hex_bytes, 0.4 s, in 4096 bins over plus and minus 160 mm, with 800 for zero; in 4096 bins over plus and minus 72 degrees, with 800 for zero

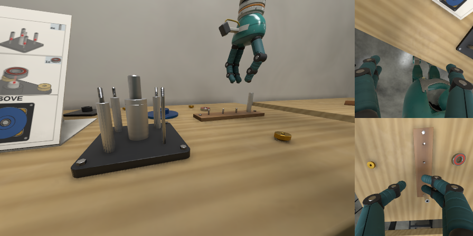R 190 -27 369, 0 100 0, -26 0 96, 30, tips 0 -24 145, 12 23 147, -12 23 147. L -264 -77 -13, 0 100 0, 76 0 65, 126, tips 0 75 145, 12 -74 147, -12 -74 147. Base. Camera 102, 0 26 97, 100 0 0

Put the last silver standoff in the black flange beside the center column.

46F97B86A806803934C3E800800800800800800800800800800800800800800800000800800800800800800800800800800800800
